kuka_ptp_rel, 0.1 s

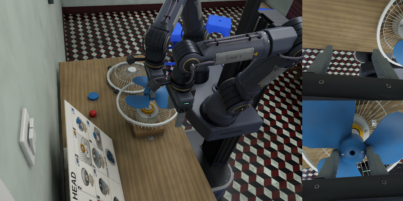R joints -50 38 -2 87 -13 71 57, 370 95 1012, 0 0 -100, -6 -100 0, 47. L joints 3 -3 4 101 -20 82 4, 354 295 1081, 0 0 -100, -1 -100 0, 69. Torso joints 480. Base. Camera 623 794 1678, -25 -67 -70, -96 27 9

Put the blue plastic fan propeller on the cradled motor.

R: PTP_REL {A1 0.48, A2 0.08, A3 0.19, A4 -0.15, A5 0.17, A6 0.18, A7 -0.84}
R: GRIP(27.8)
